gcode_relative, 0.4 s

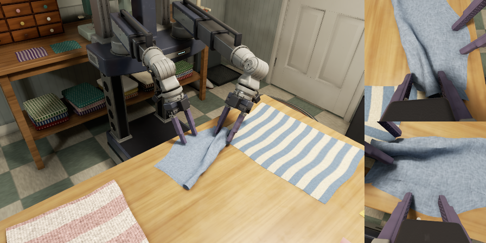R 621 -253 816, 44 9 -89, 20 -98 0, 47. L 697 -165 828, 5 -54 -84, -100 -9 0, 45. Camera 1182 -718 1417, -63 49 -60, 61 79 1

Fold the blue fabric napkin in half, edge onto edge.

T1 G91 G1 X0.0 Y-0.1 Z0.0
T2 G91 G1 X0.0 Y-0.1 Z0.0 A0.0 B0.0 C0.0 S13.2
